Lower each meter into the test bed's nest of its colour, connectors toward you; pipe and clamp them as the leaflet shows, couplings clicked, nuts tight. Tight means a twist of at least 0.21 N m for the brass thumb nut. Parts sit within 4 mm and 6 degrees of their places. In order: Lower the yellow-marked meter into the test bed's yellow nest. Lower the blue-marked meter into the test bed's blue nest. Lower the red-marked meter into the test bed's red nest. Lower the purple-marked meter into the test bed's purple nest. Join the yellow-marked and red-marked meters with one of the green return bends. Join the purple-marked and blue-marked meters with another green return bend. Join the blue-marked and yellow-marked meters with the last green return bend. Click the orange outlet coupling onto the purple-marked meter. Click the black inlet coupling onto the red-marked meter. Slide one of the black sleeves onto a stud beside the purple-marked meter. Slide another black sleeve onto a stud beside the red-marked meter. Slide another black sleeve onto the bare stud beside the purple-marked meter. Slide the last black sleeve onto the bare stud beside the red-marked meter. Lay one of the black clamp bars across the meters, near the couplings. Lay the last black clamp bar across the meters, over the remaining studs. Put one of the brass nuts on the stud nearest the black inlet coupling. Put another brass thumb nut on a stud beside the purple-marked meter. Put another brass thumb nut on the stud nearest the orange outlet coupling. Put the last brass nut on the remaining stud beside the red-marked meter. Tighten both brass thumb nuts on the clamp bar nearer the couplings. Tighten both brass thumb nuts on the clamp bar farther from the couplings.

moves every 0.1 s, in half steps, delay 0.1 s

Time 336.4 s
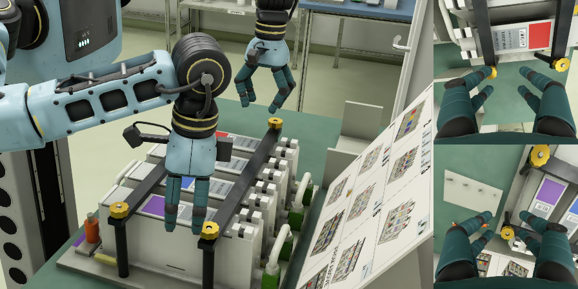C529 R497612401491600497479501598042t519471631i519529631m481529631r481470631e426574393 L530609493497600492403499524042t519529631i519471631m481470631r481529631e516564574

R528500489500344500500 L531500488498338499500e500490483
R527504490500348497500 L531502488498338499500e501492476
R524512491500360497500 L530504490500338500500e500494470
R518530493500396497500 L528508489500342500500e500498460
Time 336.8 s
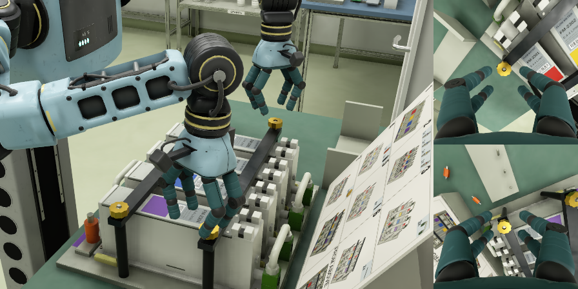C529 R500613401495600492419501558042t519471631i519529631m481529631r481470631e427574394 L535609493503600492414499450042t519529631i519471631m481470631r481529631e516563572

R510548497498436499500 L527516490501354498500e499500462
R503544500498470499500 L520534493500390497500
L512550497500430497500
L504546501
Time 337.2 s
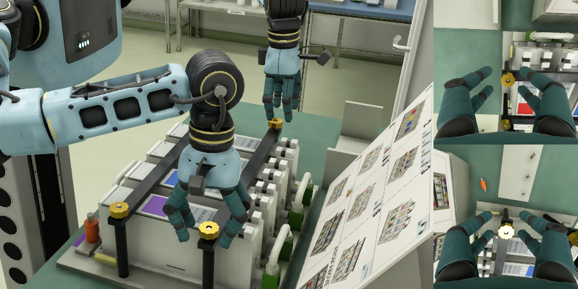C529 R501619400500600491401501516042t519471631i519529631m481529631r481470631e427576394 L539613492508600498480500402042t519529631i519471631m481470631r481529631e516564566

hold
R498500503500500500500
hold
hold
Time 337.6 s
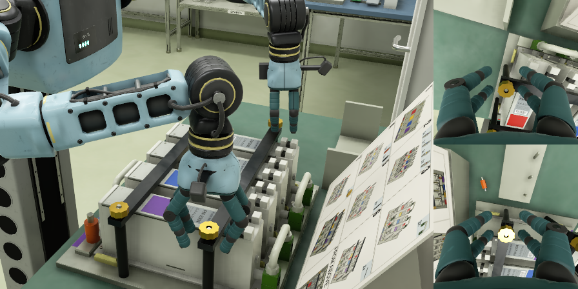C529 R501620400500600490401502515042t519471631i519529631m481529631r481470631e427576394 L539617492509600498489499401042t519529631i519471631m481470631r481529631e516565566

hold
R498498503500502500500t500506500i500494500m500494500r500506500 L499500502500502500500t500494500i500506500m500506500r500494500
R498498503500504500500t500512500i500488500m500488500r500512500 L500498500499504502500t500488500i500512500m500512500r500488500
R498498503500506500500t500512500i500488500m500488500r500512500 L500498500499506502500t500488500i500512500r500488500
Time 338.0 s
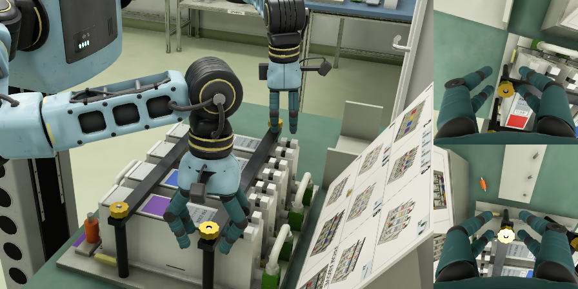C529 R501620400500600491401502516033t519476631i519525631m481525631r481475631e427576394 L539617492509600498489499401033t519524631i519475631m481475631r481525631e516565566

R496498505500516500500t500512500i500488500m500488500r500513500 L500498500499514502500t500488500i500512500m500512500r500488500
R492498507500552500500t500500499i500498499m500497499r500503499e506496502 L496500495500552500500t500494500i500505500m500499500r500500499
R487498508500594500500t500502498i500495497m500491496r500508496 L493500490500594500500t500495500i500505500m500499499r500500499
R483498512500626500500t500504497i500490495m500484493r500516493 L490500487498630499500t500498499i500503499m500506498r500493498
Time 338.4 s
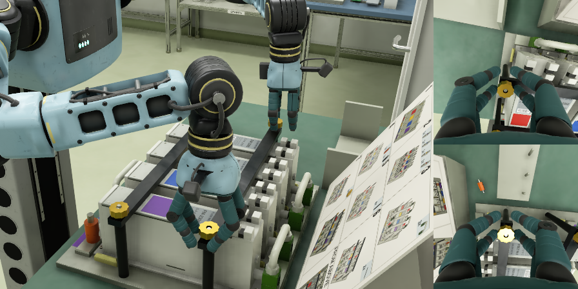C529 R501620400499600491404501529016t519484631i519516631m481521632r481479632e427576394 L539617491508600497475499403013t519514631i519485631m481478632r481521632e516565566

R484498515500642500500t500509496i500486494m500480492r500519492 L487500488498646499500t500495497i500509496m500513496r500486496
R486498519500648500500t500507497 L483498490498652499500t500491495i500514493m500520493r500480493
R489498522499650502500i500494497 L480498493500654500500t500490495i500516492m500523491r500477491e500502497
R495496524500652500500t500501500i500498499 L478500496500654500500t500493497i500511495m500522492e500498497
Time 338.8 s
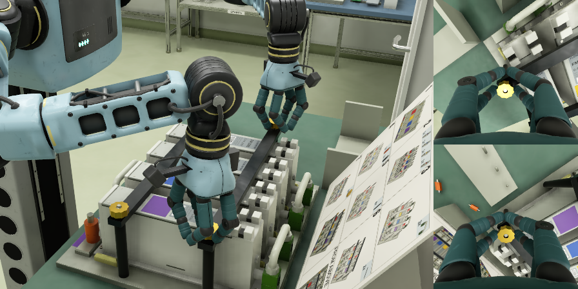C529 R500620401493600495458502591000t519491627i519505625m481520631r481480631e427577394 L538617487503600492410499456000t519507628i519494627m481479631r481519631e516567566

R498496523500652500500 L477500500500654500500
R502498524500652500500 L478500506499654502500
R508498523500652500500e508506503 L478498509499654502500
R512498521500652500500e508504503 L480500513499654502500
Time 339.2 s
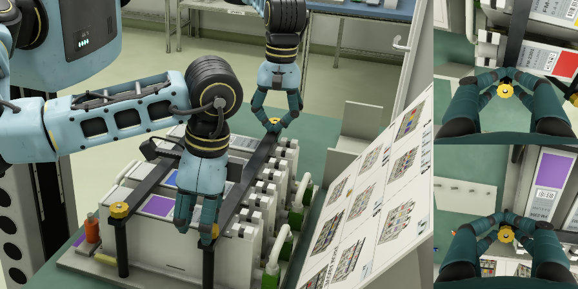C529 R501620403491600502537502593000t519491627i519505625m481520631r481480631e427579394 L534617485496600492407499537000t519507628i519495627m481479631r481519631e516567566

R516498519500652500500 L482500517500654500500
R518498516501652498500 L487500520500656500500
R520498513501652498500 L490500523500656500500e500498493
R521498508501652498500 L495500524500656500500e500496493
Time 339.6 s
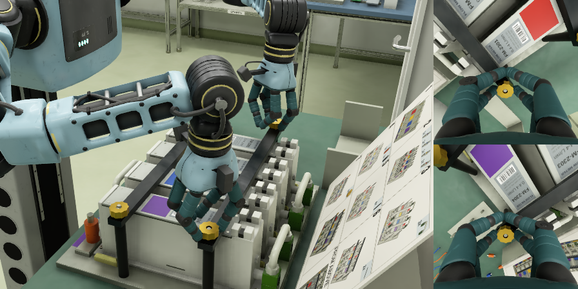C529 R502620403494600507589502546000t519491627i519505625m481520631r481480631e428579395 L530618487492600497455499589000t519507628i519495627m481479631r481519631e516567566

R522498504500652500500 L499500524502654501500e499494494
R520498500500652500500 L503500522502654501500e499494494
R519498494500650500500 L506500522502654501500e499496494
R517498490498650499500 L510500520500654500500e501492496
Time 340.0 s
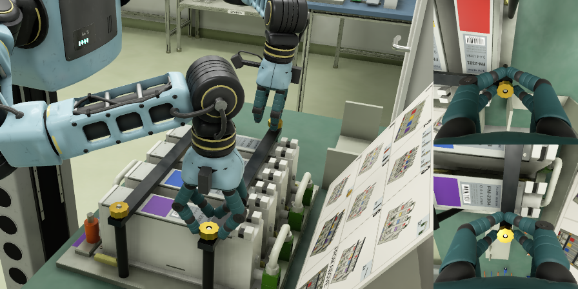C529 R504620403502600509590502457000t519491627i519505625m481519631r481480631e428581395 L529618492493600505544499590000t519507628i519495627m481480631r481519631e516566565

R514498488498650499500 L514500518500654500500
R511498486498652499500e499506502 L516500515500656500500
R508498483498652499500e503502502 L520500510500656500500
R502496481498652499500 L521500506501656498500
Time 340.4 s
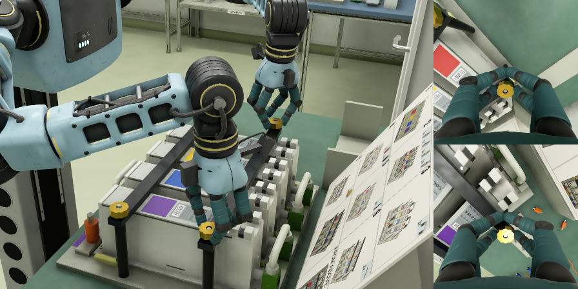C529 R504620401507600505541502409000t519491627i519505625m481519631r481480631e428582395 L531618495497600508593499538000t519507628i519495627m481480631r481519631e516565565

R497496480498652499500 L520498500500654500500
R493496482498652499500 L520498497500654500500
R489498484498652499500 L518498493500654500500
R485498486498652499500 L516500489498654499500e502496501
